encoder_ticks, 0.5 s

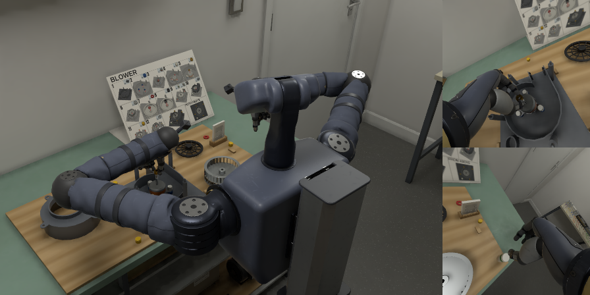R joints 112 63 -106 124 66 -103 112, 472 -333 184, 0 1 -100, 56 -83 0, 12, tips 15 27 124, 15 66 125, 6 44 74, -10 40 66, -22 39 59. L joints 87 32 -90 116 49 -87 102, 528 57 127, 5 -17 -98, -97 -24 0, 5, tips 16 -31 125, 16 -59 125, 6 -44 67, -10 -42 59, -21 -41 54. Torso joints 631. Base. Camera -538 649 1050, 64 -52 -57, -62 -79 2
3325,2770,839,3461,2803,882,3321,12,15,27,124,15,66,125,6,44,74,-10,40,66,-22,39,59,3043,2415,1025,3366,2608,1064,3212,5,16,-31,125,16,-59,125,6,-44,67,-10,-42,59,-21,-41,54,631,0,0,2048

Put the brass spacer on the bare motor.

3324,2770,839,3460,2803,882,3321,12,15,28,124,15,66,125,6,44,74,-10,40,66,-21,39,59,3034,2419,1019,3364,2597,1072,3212,0,16,-37,123,17,-54,124,6,-44,67,-10,-42,60,-21,-41,55,631,0,0,2048
